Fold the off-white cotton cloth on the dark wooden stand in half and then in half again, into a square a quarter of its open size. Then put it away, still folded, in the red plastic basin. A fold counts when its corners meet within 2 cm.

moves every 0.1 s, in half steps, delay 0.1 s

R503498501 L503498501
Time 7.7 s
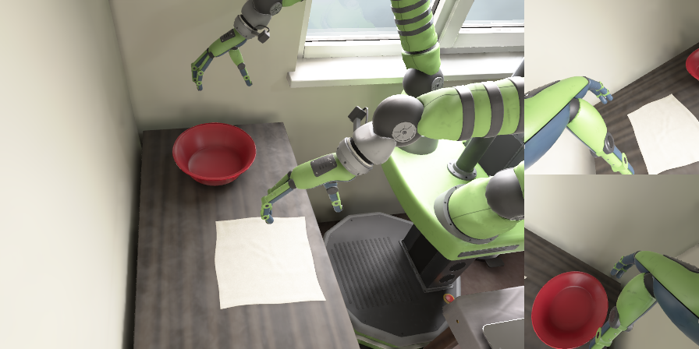C547 R485650474500600500402500482118t515472641i523610644m506610644e594572520 L530642359500600500598500518118t515527641i523390644m506390644e650567358

Li499500500m500502500
Li497500500m499521499
Li495500500m498554481
Li494500500m500567457
Li495500500m502550443
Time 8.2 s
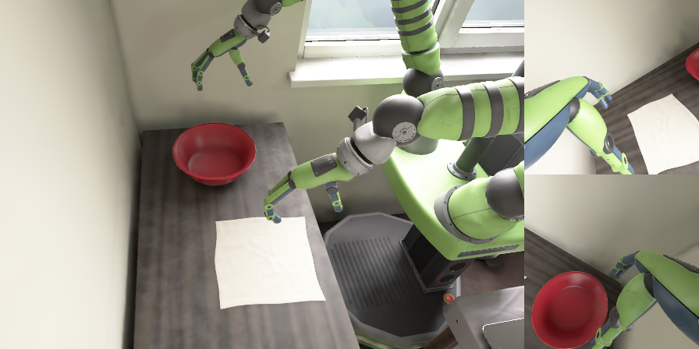C547 R485650474500600500402500482118t515472641i523610644m506610644e594572520 L531642359500600500598500518102t515528641i519390644m504431633e650567358

Lm502522459
hold
Lm500501494
hold
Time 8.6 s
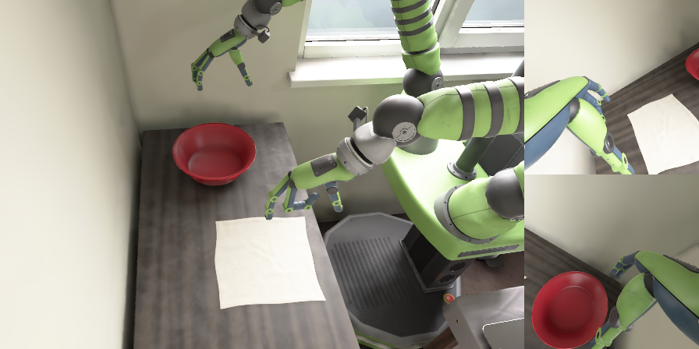C547 R485650474500600500402500482118t515472641i523610644m506610644e594572520 L531642359500600500598500518085t515528641i515390644m506467583e650567358

Ri499500500m500498500
Ri497500500m499475497
Ri495500500m498442479
Ri494500500m500432451
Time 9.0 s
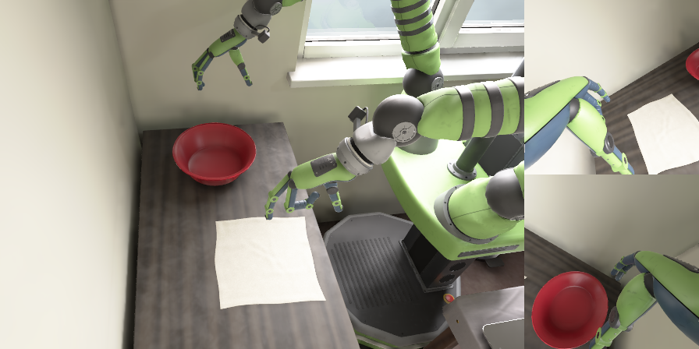C547 R485650474500600500402500482108t515472641i520610644m505580639e594572520 L531642359500600500598500518085t515528641i515390644m506467581e650567358

Ri495500500m502454449
Rm502482462
hold
Rm500499492
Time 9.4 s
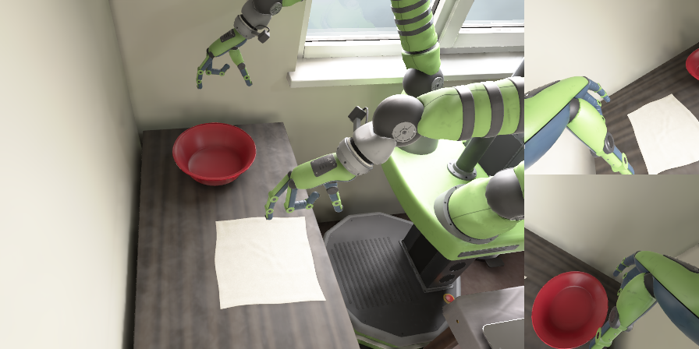C547 R485650474500600500402500482085t515472641i515610644m506534584e594572520 L531642359500600500598500518085t515528641i515390644m506467581e650567358

Rt500501500i500499500 Lt500499500i500501500
R507508491t500506502i500494500 L500508500t500494502i500506500
R514522472t500511502i500488500 L499526498t500489502i500512500
R524538453499502498500t500511504i500488500 L496544495499502498500t500489504i500512500
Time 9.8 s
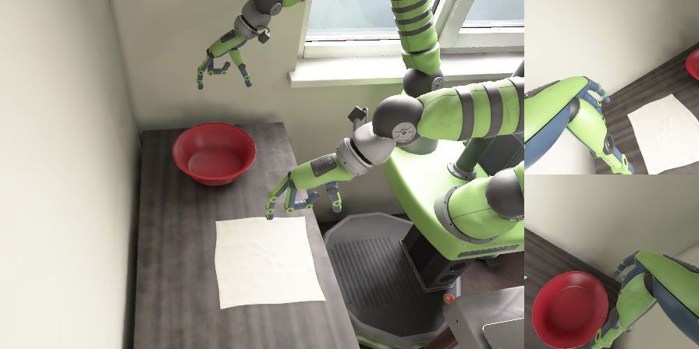C547 R485652473500600500402500482075t515478643i515604644m506534581e594572520 L530643359500600500598500518075t515522643i515396644m506467581e649567358

R530548442t500512501i500488500 L495556493t500488501i500512500
R532552437501502497500t500509499i500488500 L495562493501502497500t500490499i500512500
R533554434t500505498i500488500 L496564495t500495498i500512500
R533554434501502497500t500505500i500488500 L493564494t500495500i500512500
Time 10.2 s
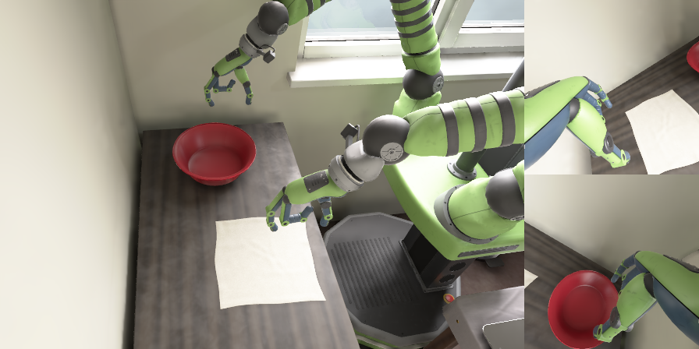C547 R490659463502600500401502483056t515491644i515590644m506534581e593572515 L529652358501600500599499517055t515509644i515410644m506467581e646567357

R533556434t500506501i500488500 L495564493499502498500t500495501i500512500
R535556433t500508499i500488500 L493564494t500492499i500512500
R535554433499502498500t500508499i500488500 L496564495501502497500t500492499i500512500
R535554433t500506501i500488500 L494564496t500494501i500512500
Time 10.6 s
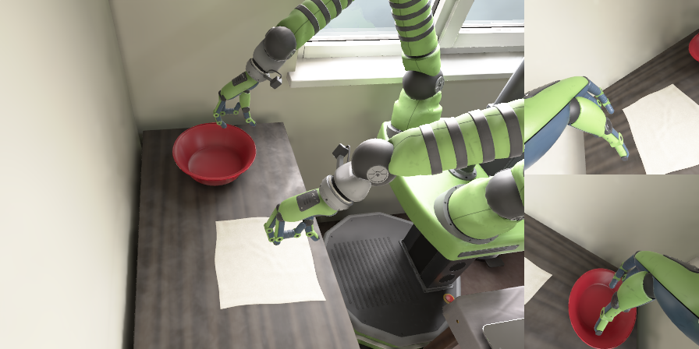C547 R495669452503600500401503484043t515496644i515574644m506534581e591573507 L528664357503600500599497516043t515504644i515426644m506467581e641569357

R533554434499502498500t500510501i500490500 L493562494501502497500t500490501i500510500
R533556434t500512502i500495500 L493564494t500488502i500505500
R534556436501502497500t500512501i500497500 L495564493499502498500t500488501i500503500
R534556436t499512501 L496564495t499488501
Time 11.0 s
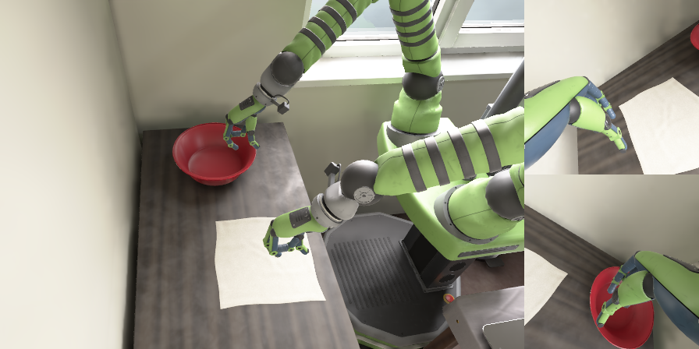C547 R501679440504600500401504485027t516507646i515563644m506534580e590574497 L527675356504600501599496515027t516493646i515437644m506466581e634571356

R534554436501502497500t499512500 L496564495499502498500t499489500
R533554434t499502500i500496499m500499500 L494564496t499498500i500504499m500501499
R533554434499502498500t499501500i500496499m501499497 L493564494499502498500t499499500i500504499m500501497
R533556434t499504500i500501500m500499501 L493562494t499496500i500499500m500501500
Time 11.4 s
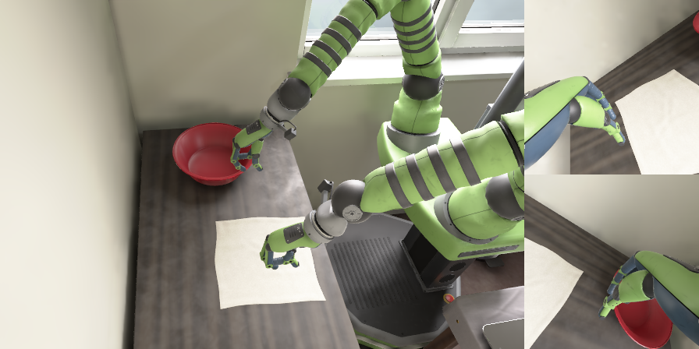C547 R507690427506600501401506486018t516514646i515560643m506535580e589578483 L525688355506600501599494514018t516486646i515440643m506466580e625575355

R534556436499502498500i500499500m500499500 L493562494501502497500t499495501i500501500m501501500
R534556436m500499497 L494564496m501501497
R533556434501502497500t499500500i500501500m500498501 L493564494t499497500i500499500m500501501
R529560440t499502500m500499501 L494568496500502500500i500501500m500501500
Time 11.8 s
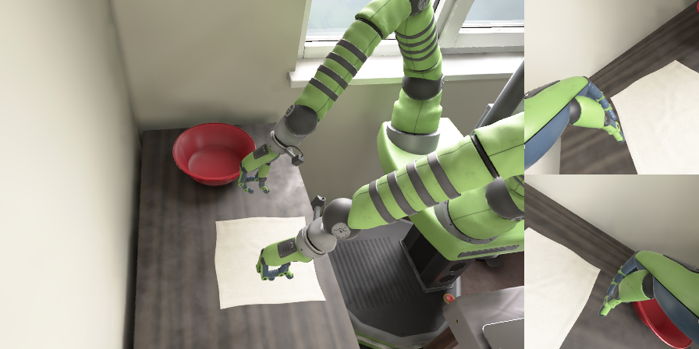C547 R513700416507600501401507487014t516518647i515560643m506535579e590582470 L524699353507600501599493513014t516482647i515440643m506466579e617578356

R528564447 L495572498499504498500m500501498
R521568463500502500500m501499501e495540441 L497574497t499498500i500502499m500500496
R513566479e493538451 L499568498t499500500i500499500m500501501
R506550493e491530467 L501550502t498498500i499497501
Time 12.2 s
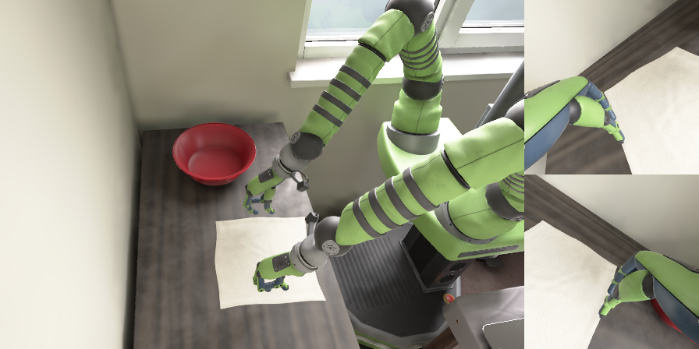C547 R516710409508600501401508488015t516518647i515562644m506535580e590587462 L523710352508600501599492511013t516481647i516441643m506465578e610582357

R502528499e496518480 L502526504
Re497508493 Li500498500
hold
hold
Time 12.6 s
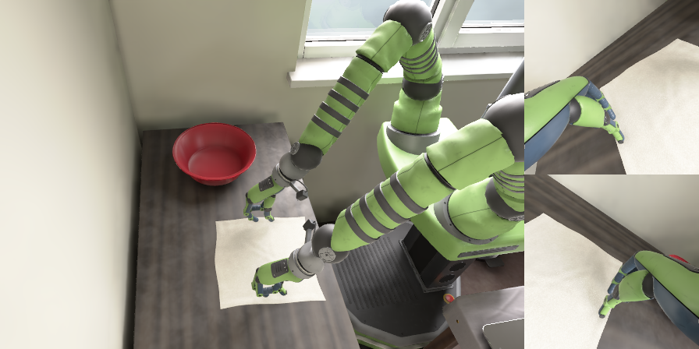C547 R516715408508600501401508488015t517519647i515562644m507535580e589591457 L523715353508600501599492511015t516481647i515438643m506465580e605585360

Rt498501499m500499502 L501498502
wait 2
R502496504
Rm500499501 L502496504
R503496503 Lt499499499m500501502
hold
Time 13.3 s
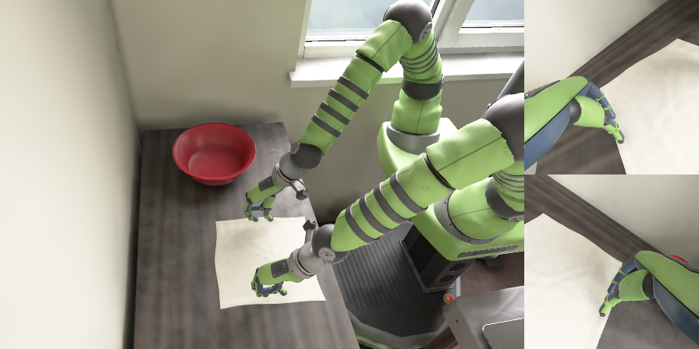C547 R516715408508600501401508488012t517521647i515562644m506535581e589591458 L523715353508600501599492511015t516481647i515438643m506465580e605585360

hold
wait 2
R502504504 L502504504
R500514504 L502514504
R500524504t499498498m500499502 L502524504
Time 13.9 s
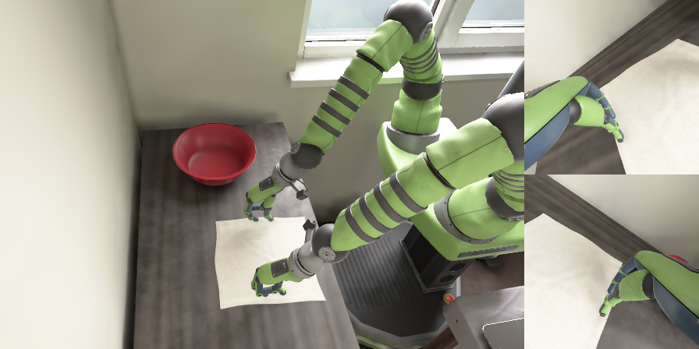C547 R516716408508600501401508488012t517521647i515562644m506535581e589591458 L523716353508600501599492511013t516479647i515438644m506466581e605585360

R500530504 L501528502
R501526502 L500524500
R501516502 L501516502
hold
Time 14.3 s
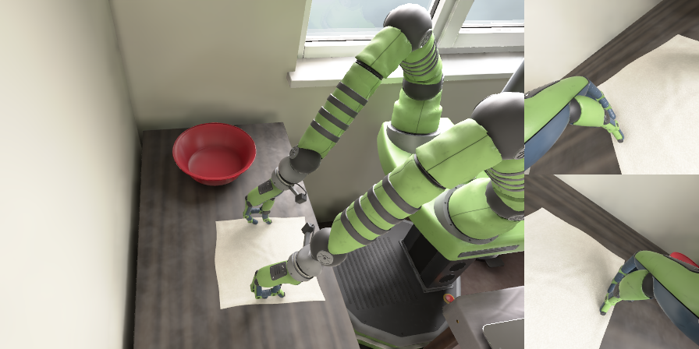C547 R516719408507600501401507488009t516523647i515561643m506534582e589593455 L523719353507600501599493511013t516480647i515439643m506466581e601586363

R502510504t498495499m500499500 L503508501t498500500i499499501m501501500
R502508504t498494499i499501501 L504506500i499498502
R503504503 L504504500
Rt497494499
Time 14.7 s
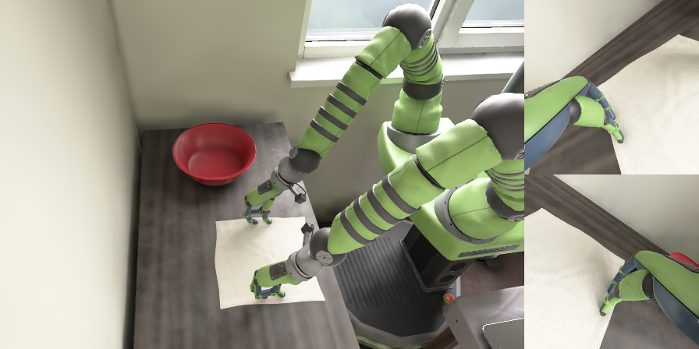C547 R516719408508600501401508488010t516522647i515561643m506534582e589593455 L522719353508600501599492511013t516481647i515440643m506466581e601587362

Rt497495500m500500499 L505504502i500497502
Rt497495500i500502501 Lt497499500i500496502
hold
Ri500503501
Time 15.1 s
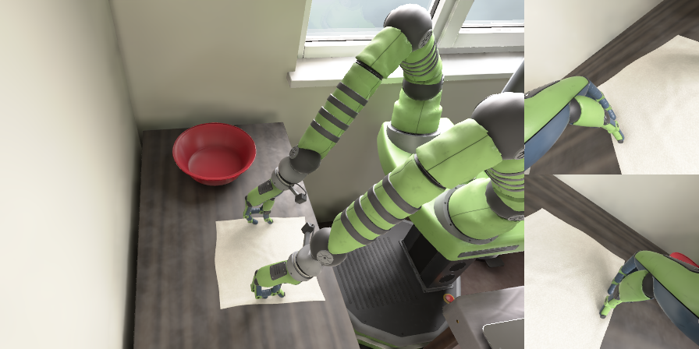C547 R516719408507600501401507488014t515518647i515561644m506533581e589593455 L522719353507600501599493511013t516481647i515440644m506466581e601586363

Li500495502
Rt499501500i500498501 Lt498497500i500502501
Rt500504500i500496501 L505504502t499495500i500505500
Ri500495500 Li500505500
Rt500504500i500494500 L505502502t499495500i500506500
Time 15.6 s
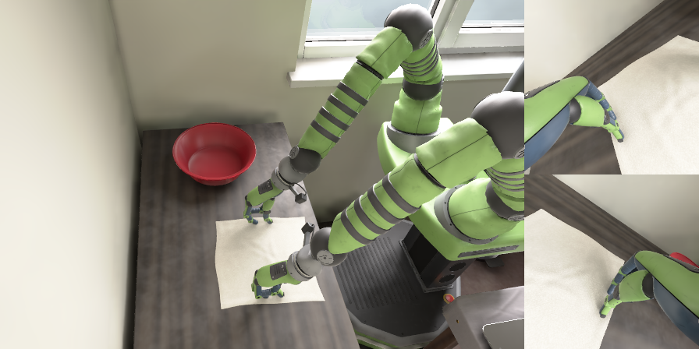C547 R516719408507600501401507488010t516521647i515559644m506534581e590593454 L523719353507600501599493511008t516478647i515444644m506466581e601586363

R503504503t499504500i500494500 Li500505500
Rt499504500i500495500 L503502501t499495500i500505500
Rt499504500i500494500 Lt498495500i499505500
Rt499504500i500494500 Li499505500
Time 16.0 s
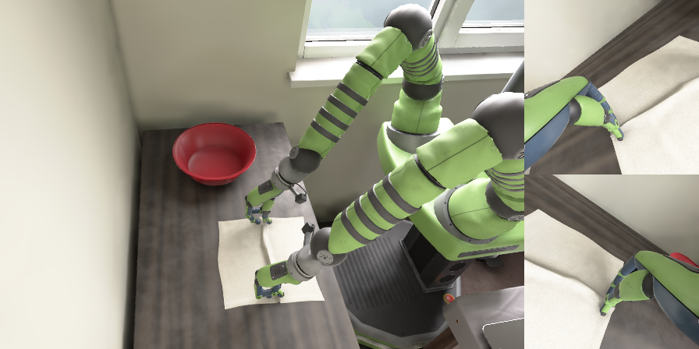C547 R516719408507600501401507488005t516523647i515552644m506534581e589593455 L523719353508600501599492511004t517477647i515450644m507466581e602586362

Rt499504500i500494500 Li500505500
R502504504t499505500i500494500 L503504501t498495500i500505500
Ri499494500 L503502501i500505500
Ri500494500 Li500505500
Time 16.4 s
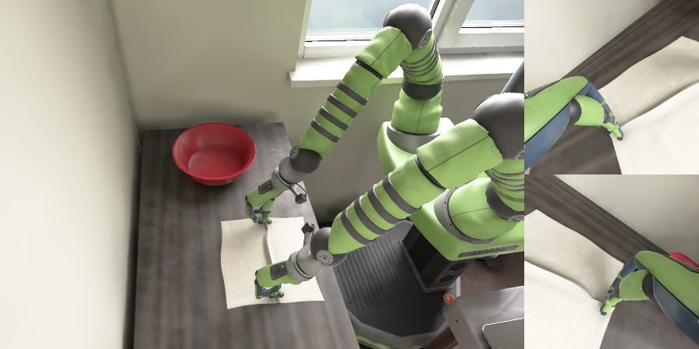C547 R516719408508600501401508488000t516524647i515545644m506534581e589593455 L523719353508600501599492511000t516476647i515456644m507466581e602586362

Rt499505500 Lt499495500i501504498m500501500
Lt499487500i502510495m500500496
Lt499479499i503515491
Lt500478499i503515492m500500496
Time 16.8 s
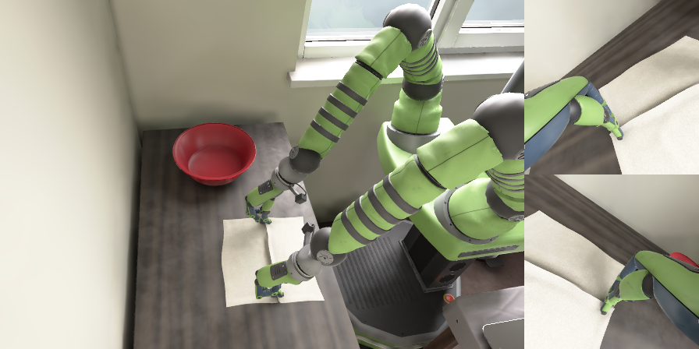C547 R516719408508600501401508488000t515525647i515541645m506534581e589593455 L523719353508600501599492511000t517475647i516460643m506465579e602586362

Ri500499499 Lm500500496
Rt499501500 Lm500500496
R502502504t500507500i501493496m501499499
Rt500515500i502487493m501500496 Lm501500496
R502504504t500520499i503483491
Rm500500496 Lm500500496
Rm500500496 Lm500500496
R502502504t500520499m500500496
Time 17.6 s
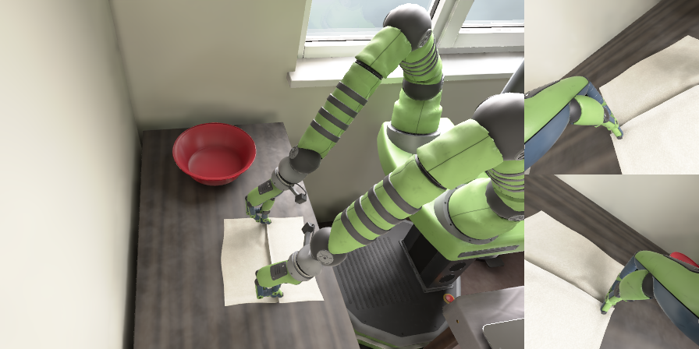C547 R516719408508600501401508488000t516525646i517538643m506535579e589593455 L523719353508600501599492511000t516474647i516460643m506464576e602586362

Rm501500496 Lm500500496
R502504504
Rm501500496
Lm501500496
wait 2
R502500504 L501500502m500500496
R506484504 L505484502
R510464504 L510464502
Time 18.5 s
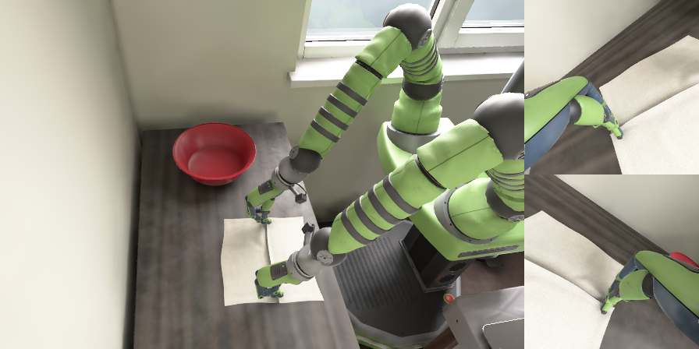C547 R516719408508600501401508488000t516526646i517538643m506535577e589593455 L523719353508600501599492511000t516474647i516460643m507464573e602586362

R517442504499500498500 L516442502m500500496
R521432504 L523432503
R528428505 L530428505
R535428507 L537426506
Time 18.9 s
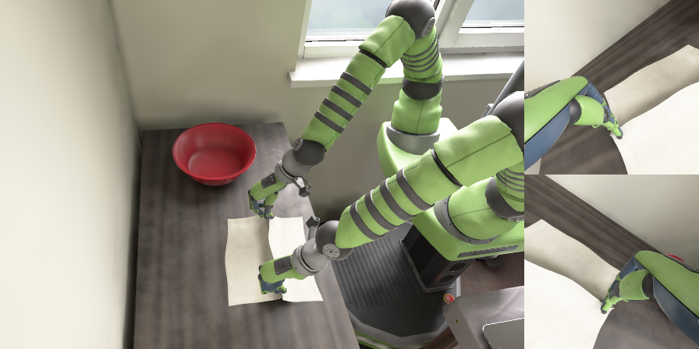C547 R519710409508600501401508488000t516526646i517538643m506535577e592586462 L526710353508600501599492511000t516474647i516460643m506463571e612580359

R546422507 L546422507m500500497
R554420510 L553420508502500499500
R558418508 L558418508
R558420510 L558420508
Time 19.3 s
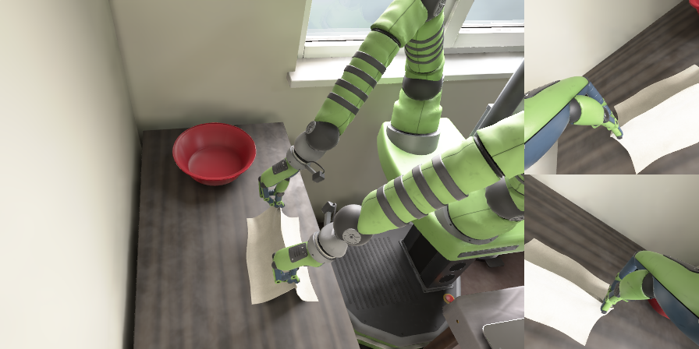C547 R527697410508600501401508488000t516526646i517538643m506535577e599578470 L533697354508600501599492511000t516474647i516460643m506463570e627574355

R551430507 L551432509500500500500m500500497
R540446507 L540446507
R526468504 L524468505
R512484504 L512484504
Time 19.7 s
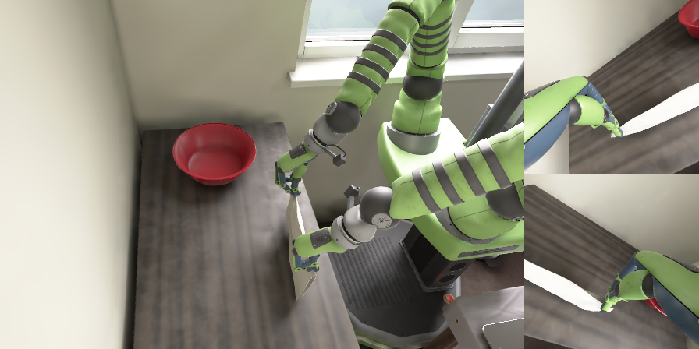C547 R534687411508600501401508488000t516526646i517538643m506535577e604573476 L541687355507600501599493511000t516474647i516460643m506463570e637571355

hold
hold
hold
hold
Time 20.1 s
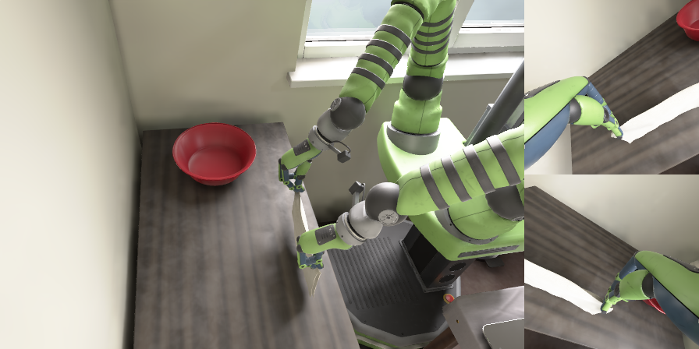C547 R535685411509600501401509488000t516526646i517538643m506535577e605572477 L542685355508600501599492512000t516474647i516460643m506463569e640570355

hold
L501498502
hold
hold
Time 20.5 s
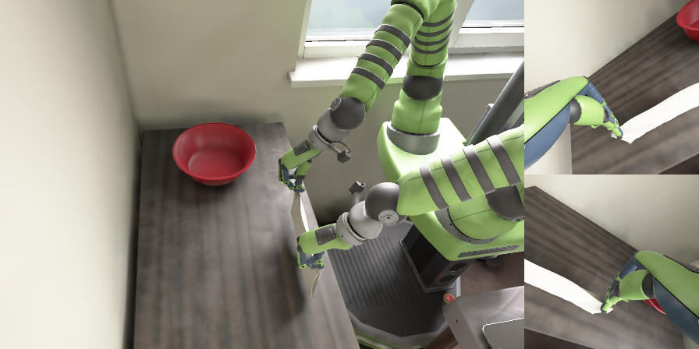C547 R535685411509600501401509488000t516526646i517538643m506535577e605572477 L542685355508600501599492512000t516474647i516460643m506463569e640570355

hold
hold
R499502503 L499500503
R485512500 L485510500
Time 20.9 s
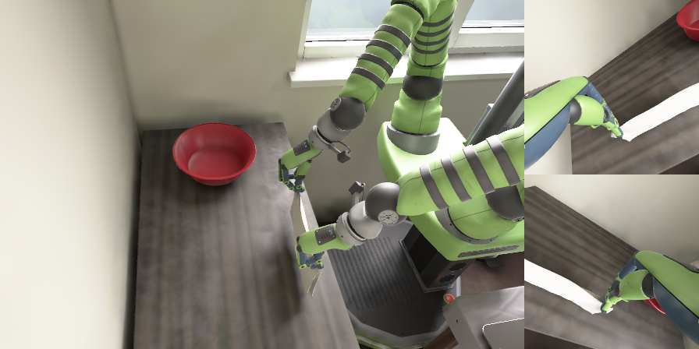C547 R535685411509600501401509488000t516526646i517538643m506535577e605572477 L542685355508600501599492512000t516474647i516460643m506463569e639570355

R467524499 L467524499
R449538497 L450538495
R440546497 L441546494
R438550496 L437550494
